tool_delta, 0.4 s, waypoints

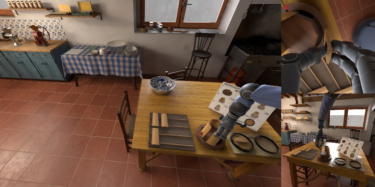R 531 736 414, -5 100 -6, -54 -8 -84, 2, tips 0 -12 175, 15 13 178, -15 13 178. Base. Camera 1739, 0 66 75, 100 1 0

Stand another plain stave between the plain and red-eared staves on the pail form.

R460492500499497548498t500516492i500486493m500486494 B500500500
